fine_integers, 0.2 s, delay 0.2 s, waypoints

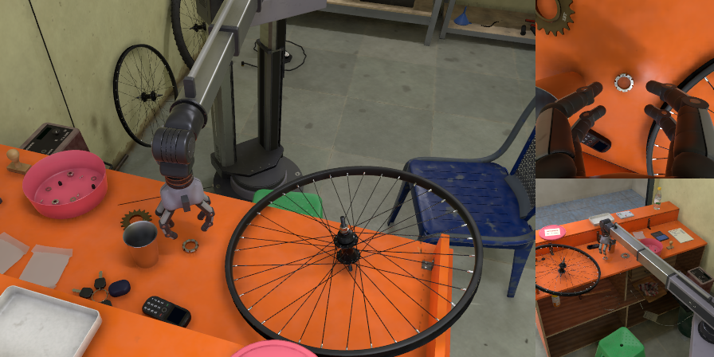R 861 -659 83, 0 0 -100, 17 98 0, 55, tips 18 -36 146, 18 36 147, -18 35 147, -18 -35 147. Camera 1584 -861 957, -62 36 -70, 49 87 1
86073,-65927,8282,-2744,-31285,-37,5528,1842,-3577,14645,1842,3550,14654,-1842,3550,14654,-1842,-3546,14654

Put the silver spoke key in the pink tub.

86073,-65927,3782,-2614,-31298,-8,5514,1842,-3595,14647,1842,3583,14658,-1842,3583,14658,-1842,-3579,14658
